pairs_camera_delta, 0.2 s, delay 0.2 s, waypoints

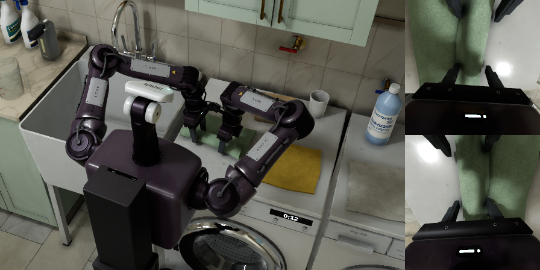R 85 34 1859, -14 66 74, 46 -62 64, 62. L -14 -5 1894, 11 74 66, -45 63 -64, 62. Base. Camera 1361, 1 -71 -70

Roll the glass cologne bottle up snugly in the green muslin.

R: position x=-2 y=+2 z=-3 rotation rx=-0.3 ry=-0.1 rz=+0.1 grip=-6 | L: position x=-2 y=+6 z=-3 rotation rx=-0.3 ry=-0.1 rz=+0.1 grip=-6 | base forward=+0 left=+0 turn_left=+0.0
